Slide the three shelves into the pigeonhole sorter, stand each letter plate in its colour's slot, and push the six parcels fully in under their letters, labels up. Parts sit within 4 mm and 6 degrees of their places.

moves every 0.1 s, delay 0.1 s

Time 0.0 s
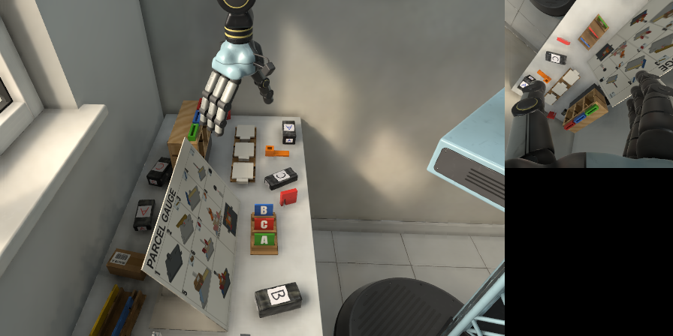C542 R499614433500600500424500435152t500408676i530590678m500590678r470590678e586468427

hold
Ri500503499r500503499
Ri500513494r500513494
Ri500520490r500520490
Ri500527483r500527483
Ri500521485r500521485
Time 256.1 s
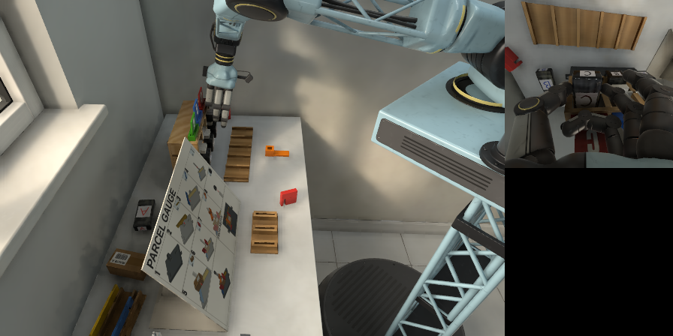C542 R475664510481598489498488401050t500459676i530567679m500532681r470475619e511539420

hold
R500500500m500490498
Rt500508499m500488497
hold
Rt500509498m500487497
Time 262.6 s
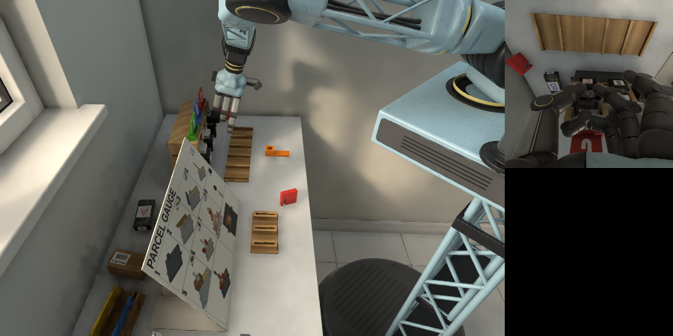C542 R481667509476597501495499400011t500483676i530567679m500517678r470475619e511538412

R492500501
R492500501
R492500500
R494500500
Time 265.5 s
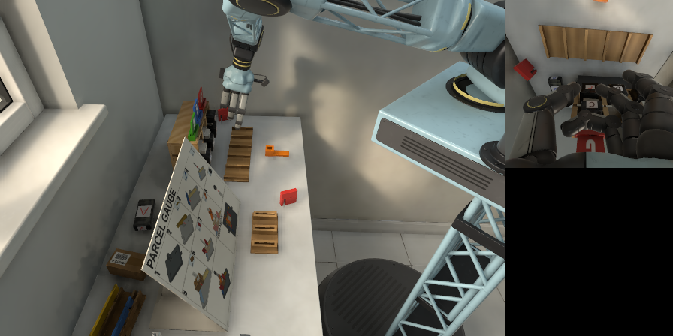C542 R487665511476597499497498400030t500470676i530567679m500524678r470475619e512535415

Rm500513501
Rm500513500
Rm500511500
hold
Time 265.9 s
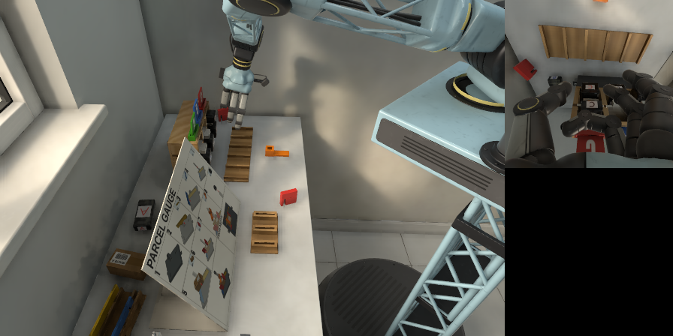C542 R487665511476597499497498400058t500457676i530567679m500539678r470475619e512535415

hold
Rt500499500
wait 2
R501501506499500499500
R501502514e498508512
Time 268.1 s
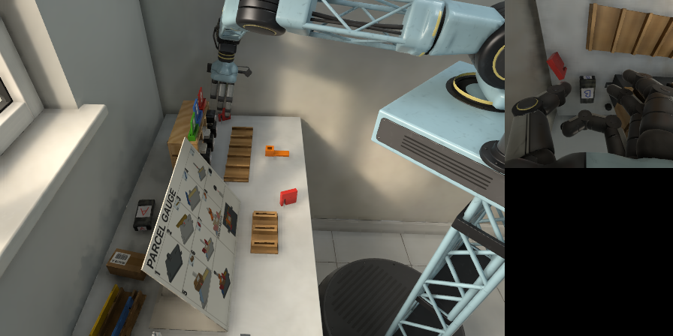C542 R473678546483598491501491400065t500456676i530567679m500544678r470475619e514559452

R475513501
R477516501500499500500
R481519499
R485522497
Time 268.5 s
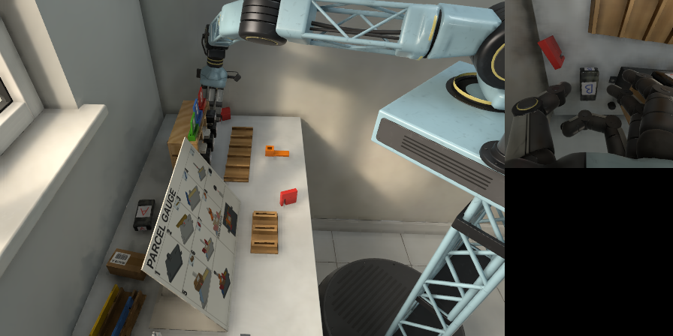C542 R464684546484598490502490400065t500456676i530567679m500544678r470475619e515566456

R489520496
R492515496
R496508498
hold
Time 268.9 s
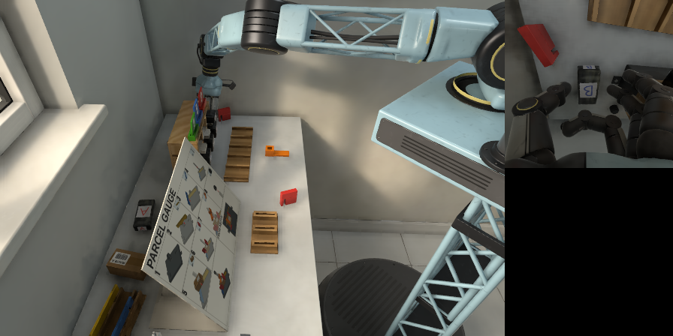C542 R459691545484598490502491400065t500456676i530567679m500544678r470475619e515573458

R500500500
hold
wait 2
R500502500
R499505500
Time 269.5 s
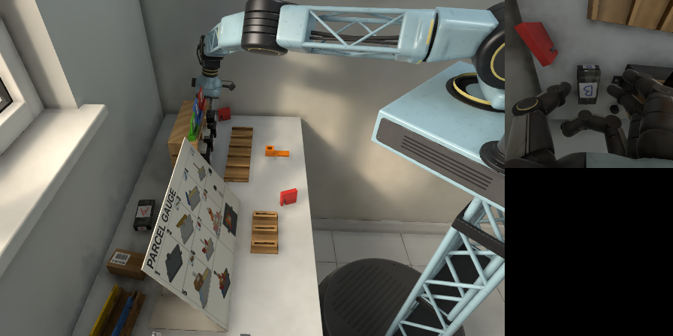C542 R459692545484598491502491400065t500456676i530567679m500544678r470475619e515573458

R499509500
R500511500
R500512499500499500500
R499512499
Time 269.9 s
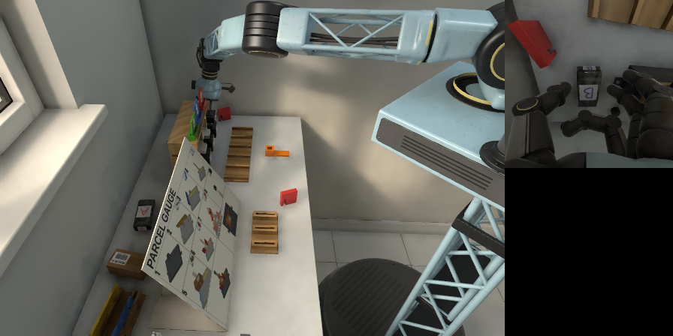C542 R459695545484598491502491400065t500456676i530567679m500544678r470475619e516576458

R498512499
R498513500
R498511499
R499508499
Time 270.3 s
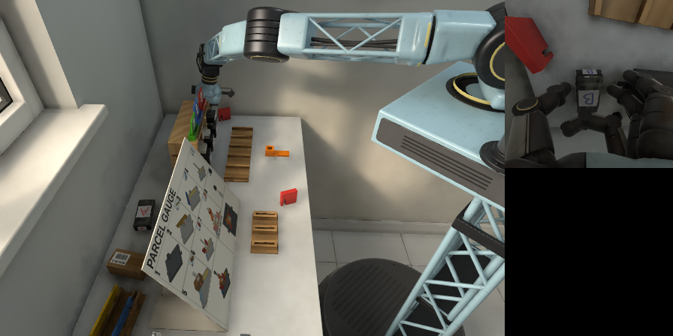C542 R458700544484598490503491400065t500456676i530567679m500544678r470475619e517580460

hold
R500501500
R500500500
hold
hold
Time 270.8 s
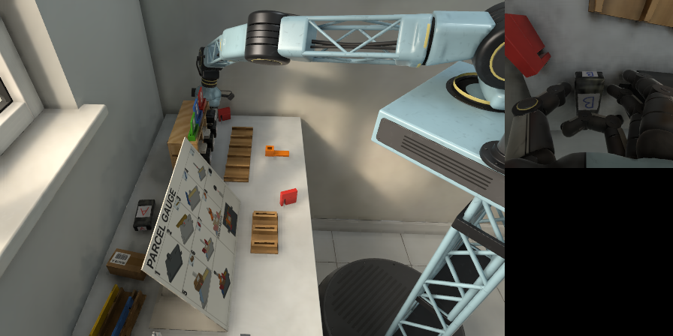C542 R458702544484598490503491400065t500456676i530567679m500544678r470475619e517581460

Rt500505500m500488501
hold
Rm500488501
Rm500487499
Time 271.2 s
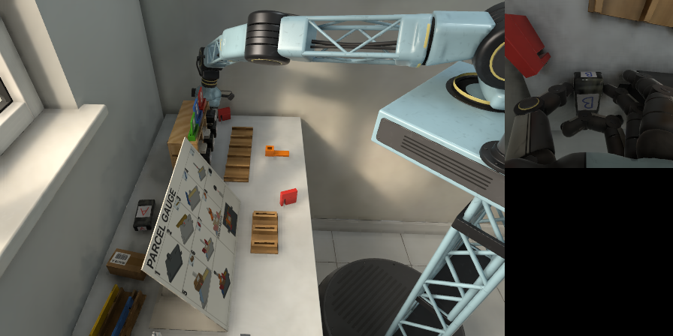C542 R458702544484598490503491400052t500459676i530567679m500535679r470475619e517581460

Rt500504499m500486498
Rt500506499
Rt500509498
Rt500512498
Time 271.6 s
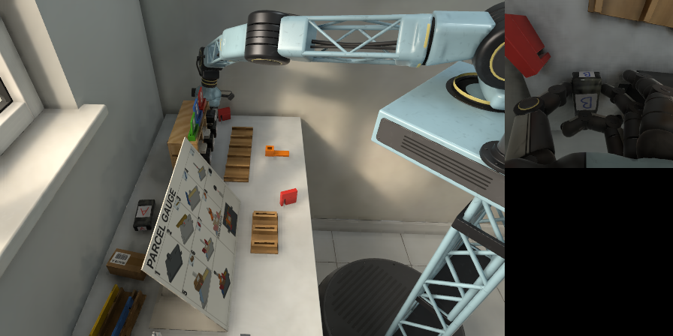C542 R458702544484598490503491400049t500458676i530567679m500531680r470475619e517581460

Rt500514497
Rt500516497
hold
hold
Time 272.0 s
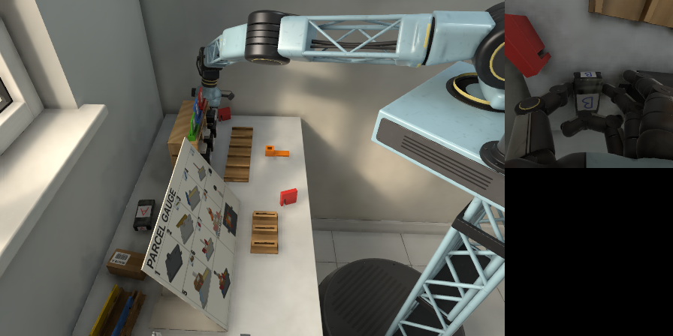C542 R458702544484598490503491400049t500462676i530567679m500533681r470475619e517581460

hold
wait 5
R500498500
R501495500
R501490501
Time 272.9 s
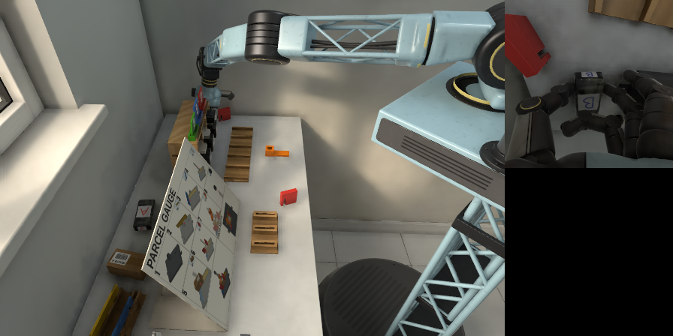C542 R458702544484598490503491400049t500463676i530567679m500535681r470475619e517581460

R501486502e498493495
R501484502
R501485501
R501487501
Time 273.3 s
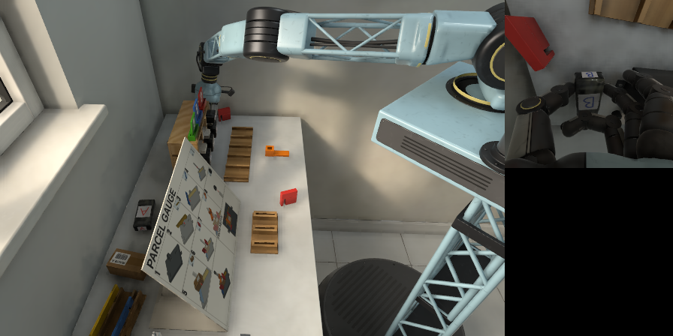C542 R458697545484598491503491400049t500463676i530567679m500535681r470475619e516578459

R501490501
R501495501
hold
hold
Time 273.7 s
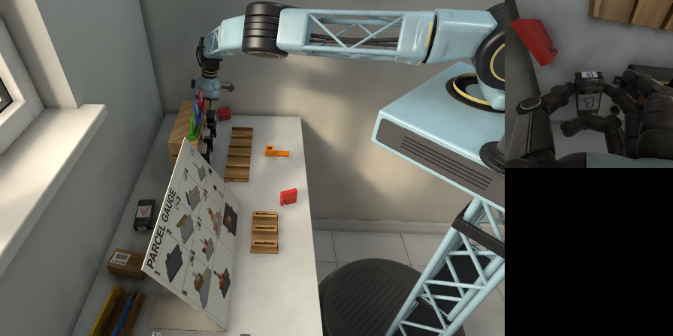C542 R458693545484598490503491400049t500463676i530567679m500535681r470475619e516575458

hold
R503493501
R506485502
R510476504500501501500
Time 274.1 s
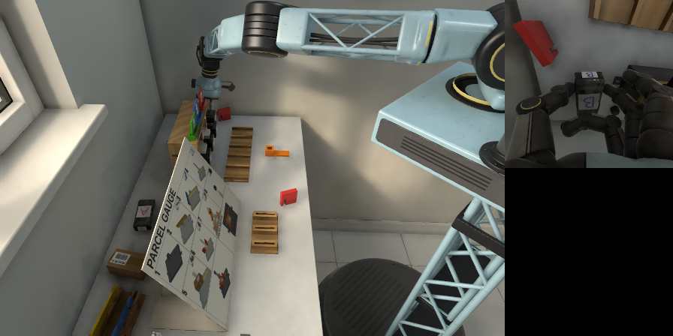C542 R459692545484598490503491400049t500463676i530567679m500535681r470475619e516575458

R514472505
R520473504499501500500
R526477501499501500500
R530479499499501500500
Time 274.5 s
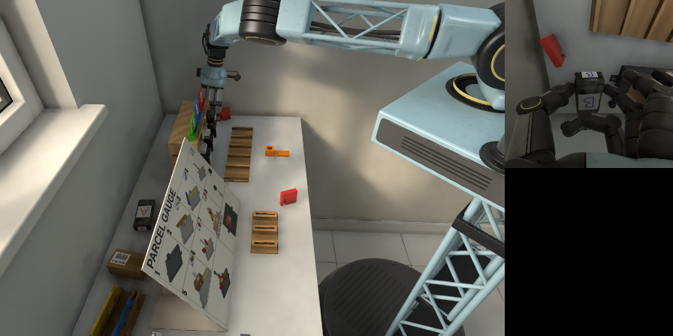C542 R466682547483598490502490400049t500463676i530567679m500535681r470475619e515566456

R531478499499501500500
R531480499
R530483497499501500500
R528485489
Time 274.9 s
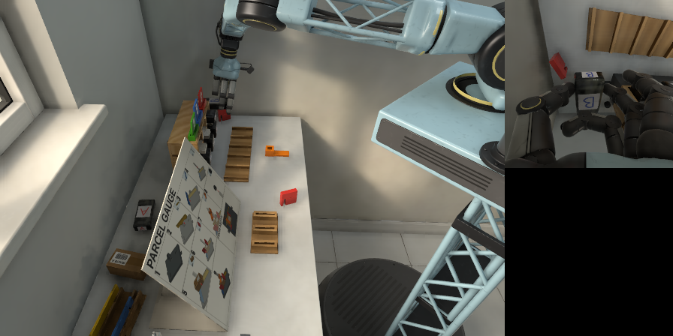C542 R478673546482598490501490401049t500463676i530567679m500535681r470475619e514556453

R527487482
R526487477500501499500e496482475
R525488475
R524488474
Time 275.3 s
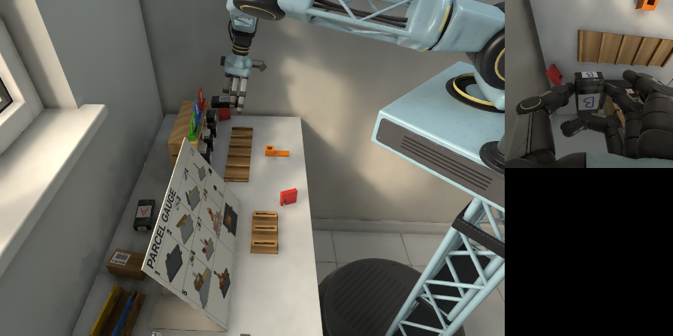C542 R489668539481598490499490401049t500463676i530567679m500535681r470475619e513547446

R523488475
R517492473
R511496469499501499500
R506499465
